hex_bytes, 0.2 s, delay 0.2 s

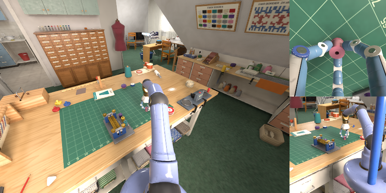R 18 657 710, 0 100 0, -57 0 -82, 23, tips 0 -19 147, 16 8 146, -17 10 147. Camera 689, 0 60 80, 100 0 0

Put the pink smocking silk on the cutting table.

800800800800800800D5280078582785B848827798855828
